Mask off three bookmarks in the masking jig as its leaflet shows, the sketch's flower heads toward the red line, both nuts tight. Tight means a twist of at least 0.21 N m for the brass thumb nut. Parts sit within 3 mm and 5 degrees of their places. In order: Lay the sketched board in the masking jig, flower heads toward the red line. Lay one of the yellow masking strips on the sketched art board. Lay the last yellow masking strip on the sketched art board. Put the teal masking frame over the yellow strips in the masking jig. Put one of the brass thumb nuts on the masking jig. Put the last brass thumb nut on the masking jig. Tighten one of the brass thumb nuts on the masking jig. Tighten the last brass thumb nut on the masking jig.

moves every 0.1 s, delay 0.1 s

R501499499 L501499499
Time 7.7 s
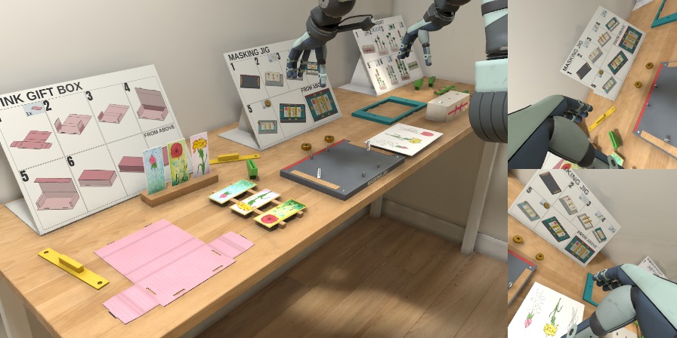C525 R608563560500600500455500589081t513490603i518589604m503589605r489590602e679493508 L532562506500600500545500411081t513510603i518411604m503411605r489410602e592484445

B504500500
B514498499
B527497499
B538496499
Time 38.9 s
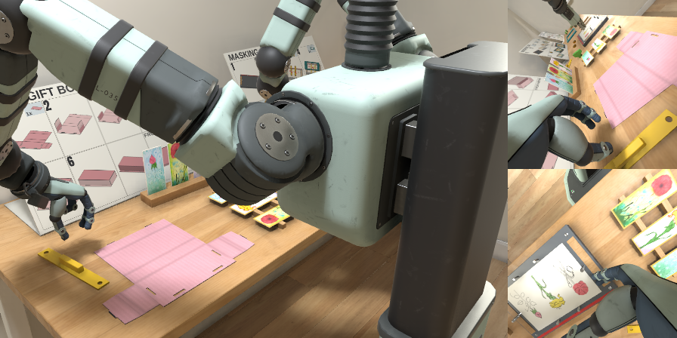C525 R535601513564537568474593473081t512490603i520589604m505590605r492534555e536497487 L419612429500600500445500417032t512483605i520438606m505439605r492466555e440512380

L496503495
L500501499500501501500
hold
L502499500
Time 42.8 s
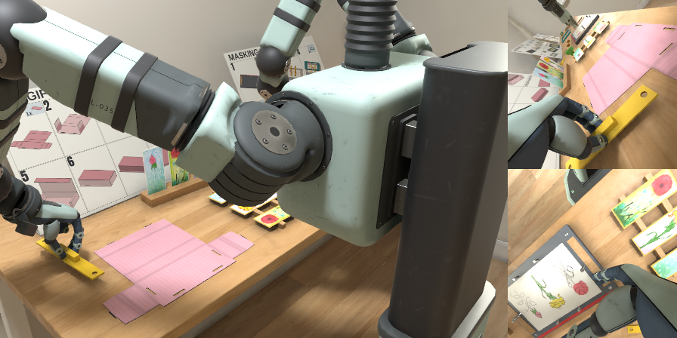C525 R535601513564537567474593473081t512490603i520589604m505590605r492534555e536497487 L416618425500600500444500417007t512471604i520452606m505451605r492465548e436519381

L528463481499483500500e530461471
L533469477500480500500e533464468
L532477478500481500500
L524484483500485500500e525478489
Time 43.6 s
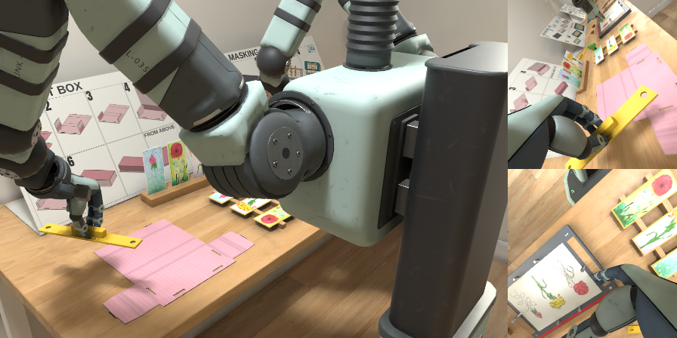C525 R535601513564537567474593473081t512490603i520589604m505590605r492534555e536497487 L433601413500600500477500403007t512471604i520452606m504451605r492465547e456496367

L501499499500500500500
hold
B500496499
B500489496
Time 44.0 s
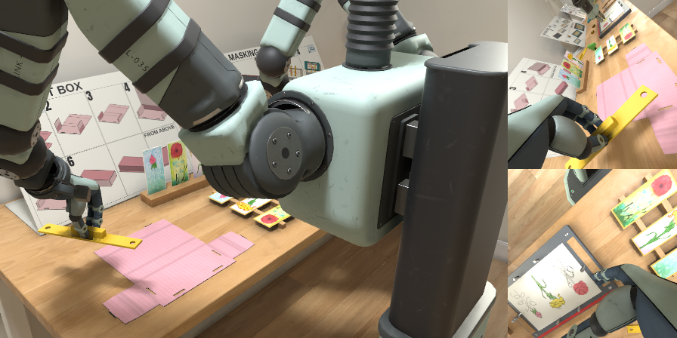C525 R535601513564537568474593473081t512490603i520589604m505590605r492534555e536497487 L433601413500600500477500403007t512471604i520452606m504451605r492465547e456495367

B501481493
L504498503 B501473491
Li498510496m500509495r500499499 B501466488
B501458485
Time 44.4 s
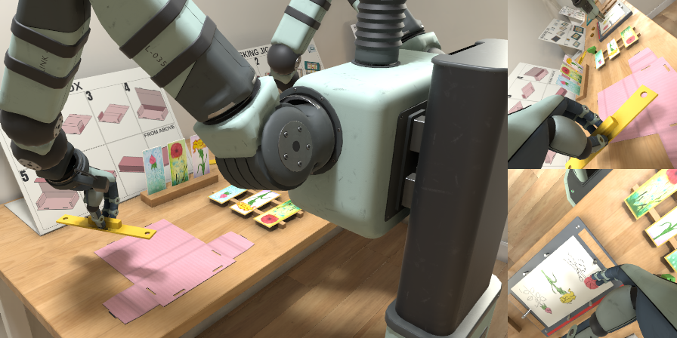C525 R541601518565537566474593473081t512490603i520589604m505590605r492534555e542497492 L437601420500600500475500403007t512471604i520452606m504451605r492465547e460495374

B501452483
B501446481
B501441479
B501437478
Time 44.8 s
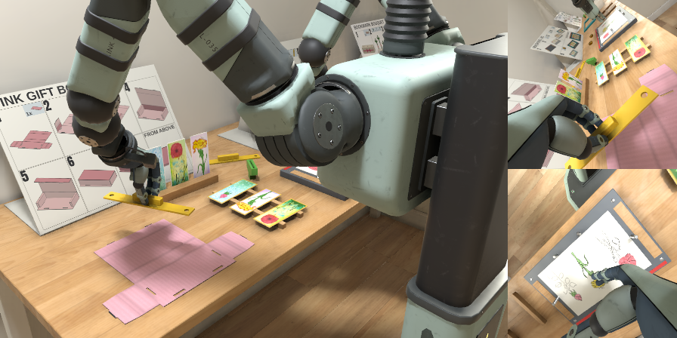C525 R563601535568537563472593475081t512490603i520589604m505590605r492534555e560497507 L454601443500600500470500405007t512471604i520452606m505451604r492464546e472495393

B501432477
B501429475
B501427474
B501426474
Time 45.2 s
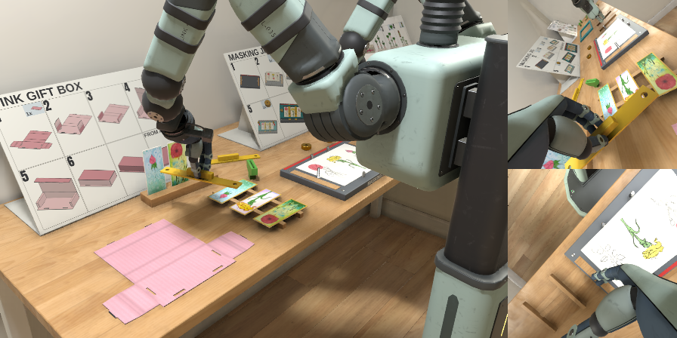C525 R592601555573537558471593477081t512490603i520589604m505590605r492534555e586497526 L476601470500600500463500407007t512471604i520452606m505451604r492464546e490495419

B501425474
B501426474
B501427474
B501430475
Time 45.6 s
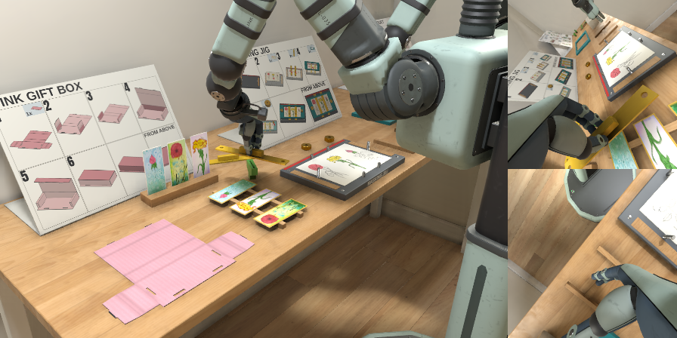C525 R620601572576537553469593479081t512490603i520589604m505590605r492534555e616497546 L499601495500600500457500410007t512471604i520452606m505451604r492464546e513495446

B501433476
B501436478
B501440479
B501446481
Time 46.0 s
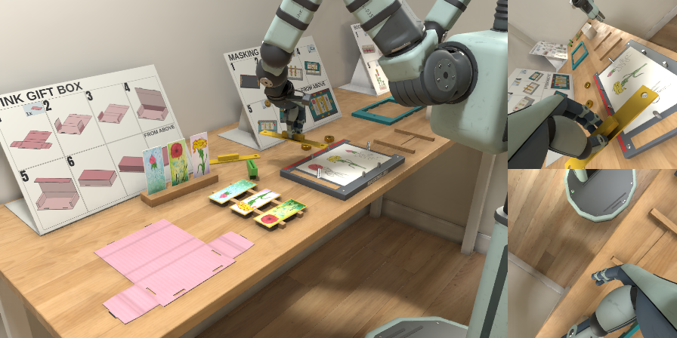C525 R655601589580538547468593481081t512490603i520589604m505590605r492534555e645497562 L528601522500600500450500413007t512471604i520452606m505451604r492464546e535495469

B501452483
Li498509497m500510495 B501459486
B501466488
B500474491
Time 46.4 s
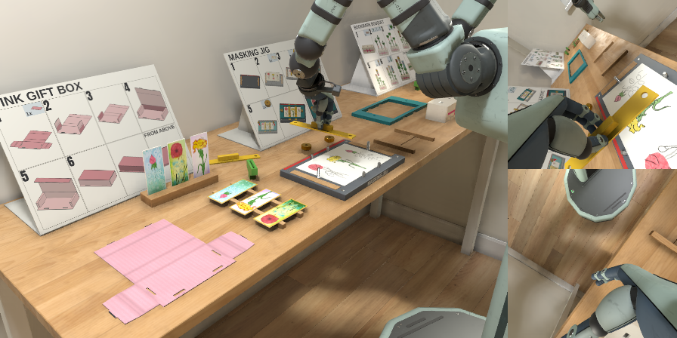C525 R675601598582538543467593482081t512490603i520589604m505590605r492534555e667497572 L545600536500600500447500415007t512471604i520452606m505451604r492464546e552495485

B500481493
B500489496
hold
hold
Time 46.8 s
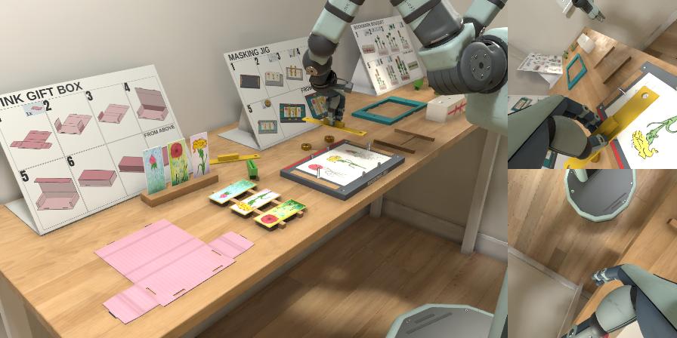C525 R685601601583538541466593483081t512490603i520589604m505590605r492534555e676497576 L554600543500600500445500417007t512471604i520452606m506451604r492464546e560495492

hold
hold
hold
hold
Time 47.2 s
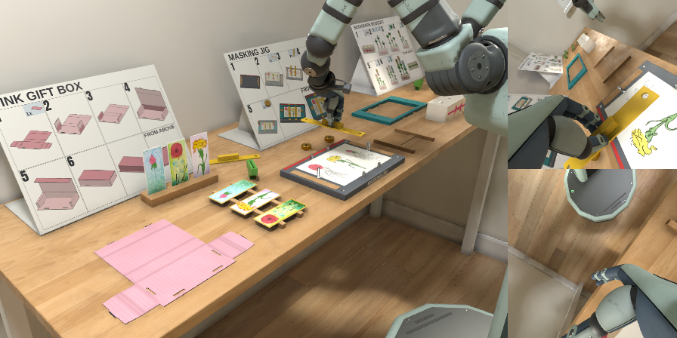C525 R684601601583537542467593483081t512490603i520589604m505590605r492534555e676497576 L553601542500600500445500417007t512471604i520452606m506451604r492464546e560495492

L503507488500502500500e498503508
L504517476501505499500e493507510
L506526466501507499500e486513504
L507529464501508499500
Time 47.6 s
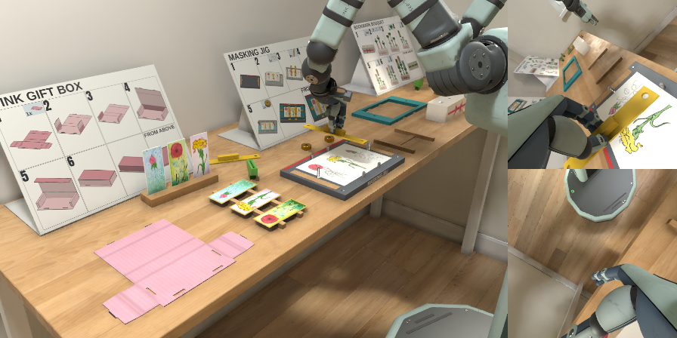C525 R684601601583537541466593483081t512490603i520589604m505590605r492534555e676497576 L554605536501600501441501419007t512471604i520452606m506451604r492464546e559496494

L505526473501506499500
L504522485
L502515495
L501509499
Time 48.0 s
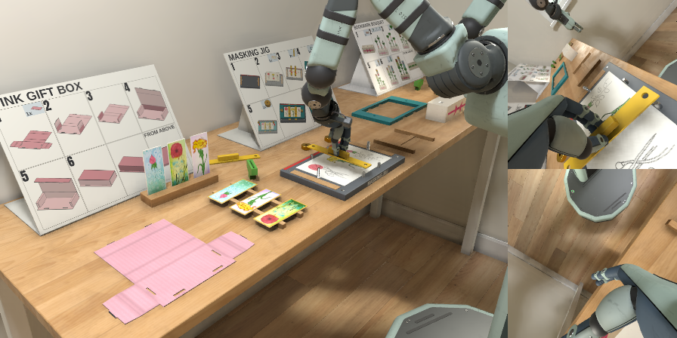C525 R684601601583537542467593483081t512490603i520589604m505590605r492534555e676497576 L556615527502600502436503423007t512471604i520452606m506451604r492464546e551504493

L501504500
hold
hold
hold
L499499497499501499500
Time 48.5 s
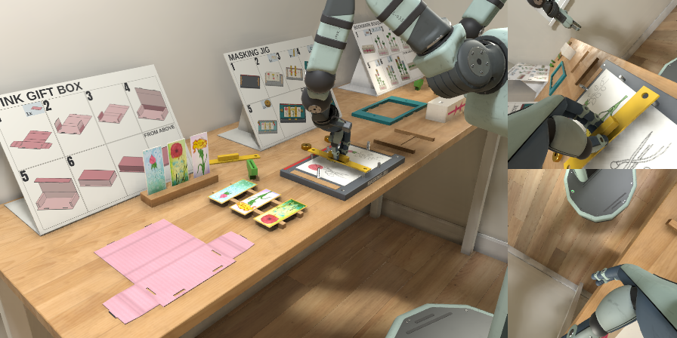C525 R684601601583537541467593483081t512490603i520589604m505590605r492534555e676497576 L556618527502600502436503423007t512471604i520452606m506451604r492464546e550506494

L497499494498501498500i498508497
L498499494
L500499497
hold
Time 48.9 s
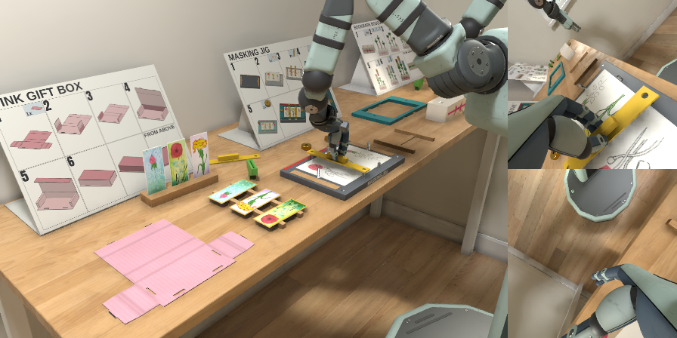C525 R684601601583537541467593483081t512490603i520589604m505590605r492534555e676497576 L555618525504600500435502424007t512471604i520452606m506451604r492464546e549506493

hold
hold
L501500500499500499500
L501503500m498511494
L501506500
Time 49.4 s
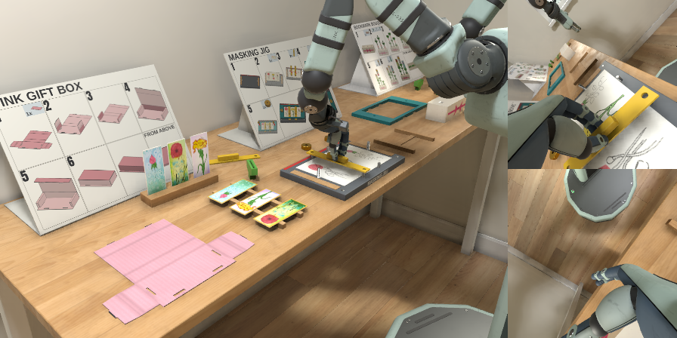C525 R684601601583537541467593483081t512490603i520589604m505590605r492534555e676497576 L555618525505600499435503424007t512471604i520452606m506451604r492464546e549506494

L501509499
L501510499
L501507499m500510495
hold
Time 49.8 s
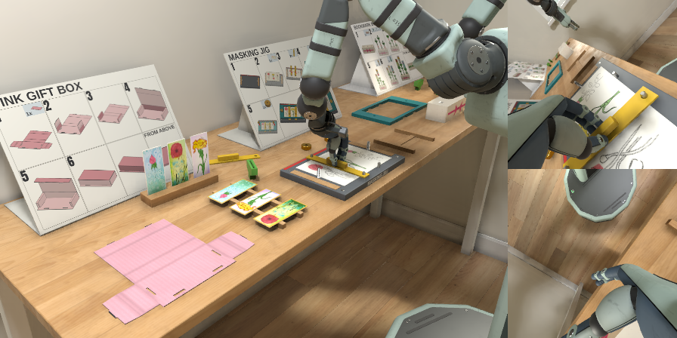C525 R684601601583537541467593483081t512490603i520589604m505590605r492534555e676497576 L555622525505600499435503424007t512471604i520452606m505452604r492464546e547509494

hold
Lt502484494i499506498m499508496
Lt501495499i500502500m499503499
Lt500501500i500499500m500499500
hold
Li500499500m500499500
Lt500501500i500498500m500499500
Lt500503500i500496500m500497500
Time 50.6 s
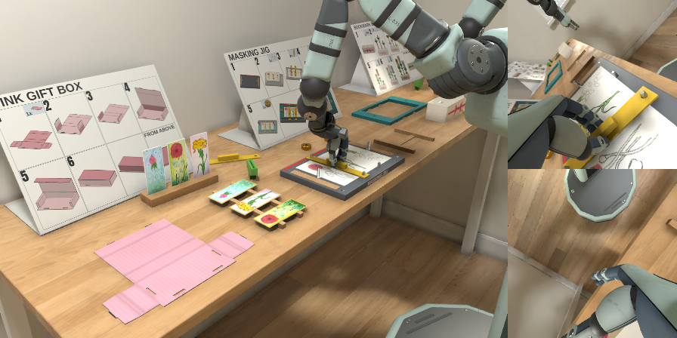C525 R684601601583537541467593483081t512490603i520589604m505590605r492534555e676497576 L555622525505600499435503424010t512473604i520451606m505450604r492464546e547510494

Lt500507500i500490499m500493500r500501503
Lt501509500i500486499m500491501r500501504
Lt501506500i500491499m500491501r500501504
Li500497500m500495501r500501505
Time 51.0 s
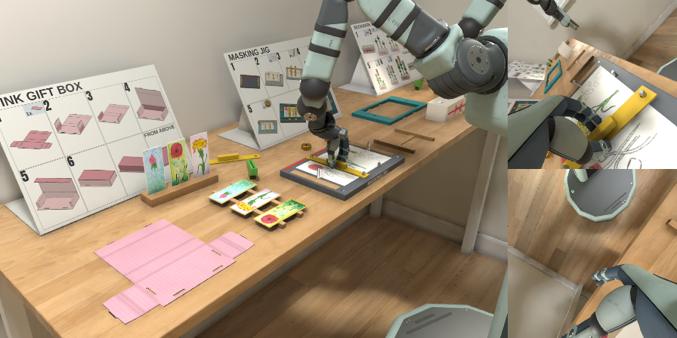C525 R684601601583537542467593483081t512490603i520589604m505590605r492534555e676497576 L555622525505600499435503424027t512480605i520440605m505442605r492465550e547510494

Lm500499500r500501504
L501497500r500501504
L501490500i500501500
L501481500
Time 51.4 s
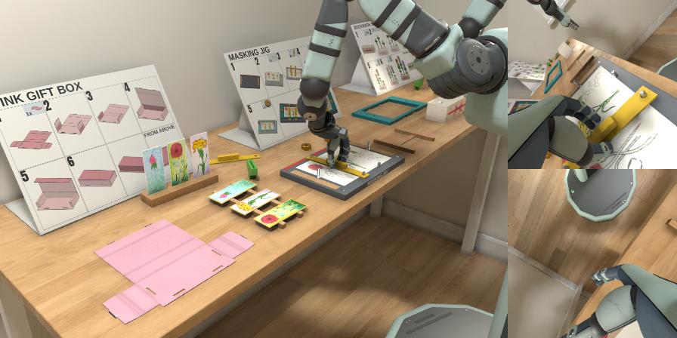C525 R684601601583537541467593483081t512490603i520589604m505590605r492534555e676497576 L555622525505600499435503424030t513482604i520439605m505440605r492466554e547510494

L497471501501498500500
L490466503501495500500e519478496
L474474507500489501500e511488500
L458487512499483501500
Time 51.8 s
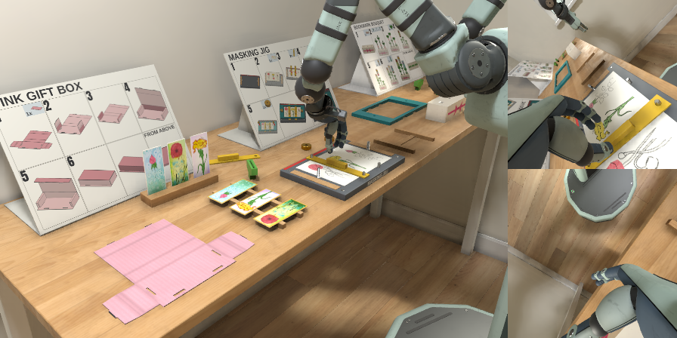C525 R684601601583537541466593483081t512490603i520589604m505590605r492534555e676497576 L551610526505600500439503421030t513482604i520440605m505440605r492466555e553502492

L447497515500479501500
L445502516500478501500
L445504516500478501500
L446504517500478502500
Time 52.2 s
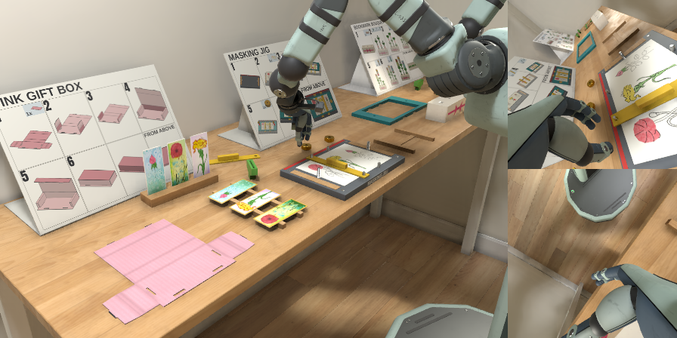C525 R684601601583537541467593483081t512490603i520589604m505590605r492534555e676497576 L529609533504600500465501406030t513482604i520440605m505440605r492466555e550505490

L445504517500477502500
L445504517500477502500
L445504517500477502500
L446503516499478502500
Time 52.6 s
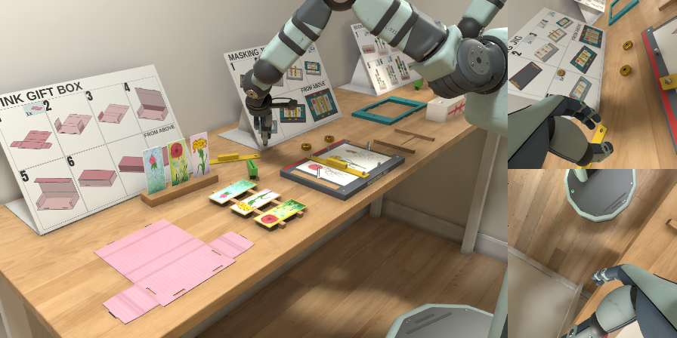C525 R684601601583537541466593483081t512490603i520589604m505590605r492534555e676497576 L506611540502600501497501400030t513482604i520440605m505440605r492466555e544513489

L451503515499481502500
L460503512500484502500
L471502509500487501500
L481501506500491501500
